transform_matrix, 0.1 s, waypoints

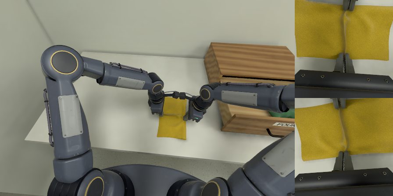R 417 -151 14, 2 23 -97, 100 -10 -1, 3. L 431 -24 15, -2 -22 -97, -99 10 0, 4. Base. Camera 46 7 637, 61 6 -79, 10 -99 0
right matrix: 0.096 0.995 0.016 0.417 0.968 -0.098 0.233 -0.151 0.233 -0.007 -0.972 0.014; gripper: 0.003
left matrix: -0.103 -0.995 -0.020 0.431 -0.969 0.105 -0.222 -0.024 0.223 -0.003 -0.975 0.015; gripper: 0.004
base: 0.000 0.000 0.000

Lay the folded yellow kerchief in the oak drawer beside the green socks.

right matrix: 0.098 0.995 0.021 0.417 0.968 -0.100 0.228 -0.151 0.229 -0.002 -0.973 0.017; gripper: 0.005
left matrix: -0.102 -0.995 -0.015 0.431 -0.971 0.103 -0.218 -0.024 0.218 -0.007 -0.976 0.017
base: 0.001 0.000 0.000
